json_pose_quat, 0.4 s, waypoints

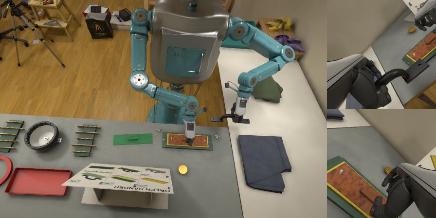R 481 50 912, -1 0 -100, 100 0 -1, 17, tips 17 25 106, 17 70 108, 6 44 74. L 380 286 1002, 0 0 -100, -100 0 0, 7, tips 17 -30 107, 18 -60 109, 6 -45 63. Base. Camera 881 -130 1857, -52 3 -85, -4 100 6
{"right": {"position": [0.481, 0.050, 0.912], "rotation": [0.001, -0.707, -0.707, 0.004], "gripper": 0.017, "thumb": [0.017, 0.025, 0.106], "index": [0.017, 0.070, 0.108], "middle": [0.006, 0.044, 0.074]}, "left": {"position": [0.380, 0.286, 1.002], "rotation": [0.000, 0.706, -0.708, 0.000], "gripper": 0.007, "thumb": [0.017, -0.030, 0.107], "index": [0.018, -0.060, 0.109], "middle": [0.006, -0.045, 0.063]}, "base": [0.000, 0.000, 0.000]}

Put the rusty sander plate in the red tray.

{"right": {"position": [0.483, 0.055, 0.899], "rotation": [0.000, -0.706, -0.708, 0.000], "thumb": [0.017, 0.024, 0.106]}, "left": {"rotation": [0.002, 0.706, -0.708, -0.001], "gripper": 0.000, "thumb": [0.018, -0.043, 0.099], "index": [0.021, -0.042, 0.098]}}
